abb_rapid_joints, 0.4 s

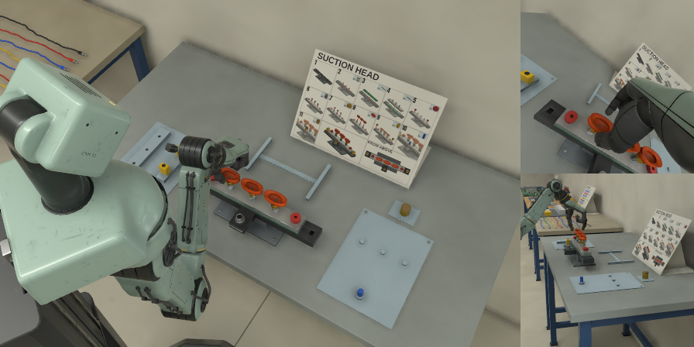R joints -54 5 132 -14 -101 16, 372 348 173, 0 0 -100, 86 51 0, 26, tips 20 25 149, 20 88 150, 8 53 82, -13 50 73. Torso joints 730. Base. Camera 104 -464 1326, 24 54 -81, 89 -45 -4
MoveAbsJ [-53.9,4.5,131.8,-14.2,-101.3,15.9], vmax, fine, tool0;
g_MoveTo 25.9;
Set_thumb [19.8,25.3,148.5];
Set_index [19.5,87.5,150.0];
Set_middle [8.0,53.0,81.7];
Set_ring [-13.4,50.0,72.9];
Set_torso [730.0];
Set_base [0.0,0.0,0.0];

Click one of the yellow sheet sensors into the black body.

MoveAbsJ [-55.3,7.2,131.6,-7.3,-102.2,7.5], vmax, fine, tool0;
g_MoveTo 23.9;
Set_thumb [19.9,25.9,148.6];
Set_index [19.6,86.8,150.0];
Set_middle [8.0,52.5,88.1];
Set_ring [-13.4,48.3,79.6];
Set_base [-0.1,0.0,0.0];
